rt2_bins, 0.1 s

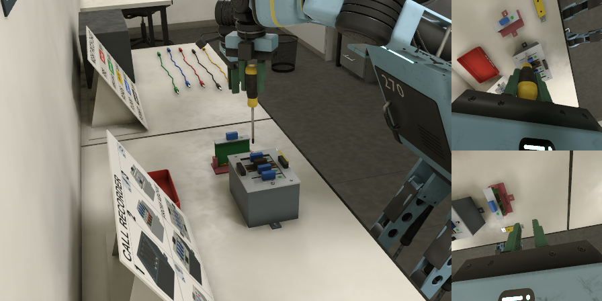R 464 -289 200, 0 0 -100, 1 -100 0, 24. L 478 -64 287, 0 0 -100, -78 62 0, 29. Base. Camera 794 965 702, -20 -85 -48, -97 25 -4

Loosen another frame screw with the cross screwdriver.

0 128 128 128 128 128 128 199 128 130 131 128 128 100 255 128 128 128
